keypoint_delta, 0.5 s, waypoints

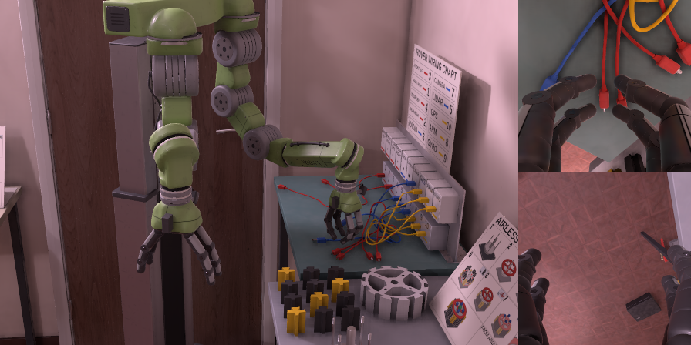R -153 654 1141, 0 100 0, 96 0 -29, 126, tips 18 -74 147, 18 74 147, -18 74 147, -18 -74 147. L 252 868 1712, 1 100 1, 65 0 -76, 17, tips 18 17 147, 18 -16 147, -18 -17 146, -18 17 147. Base. Camera 918, 0 37 93, 100 -1 0

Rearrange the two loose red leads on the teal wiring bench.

R500500500500500500500500500 L503536501504500498497500504t500500500i500500500m500500500r500500500 B500500500
